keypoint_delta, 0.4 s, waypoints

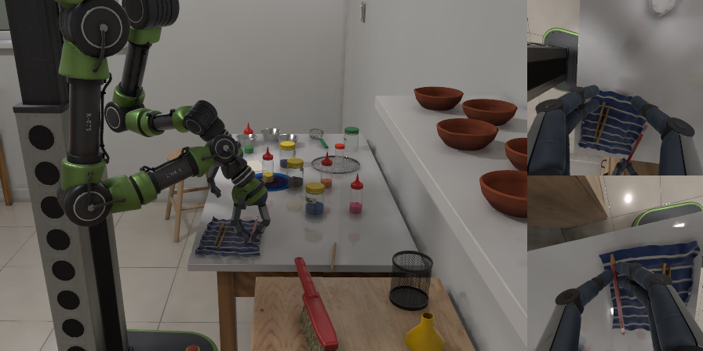R -41 673 1272, 0 100 -5, -99 1 14, 3, tips 0 -10 146, 12 9 147, -12 10 147. L -110 641 1489, 0 100 0, 100 0 9, 44, tips 0 31 145, 12 -30 146, -12 -30 146. Base. Camera 728, 0 37 93, 100 1 0

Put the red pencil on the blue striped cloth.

R461505524494500502502500502t500507497i500494498m500495498 L501500500504500500495500499t500500500i500500500m500500500 B500500500
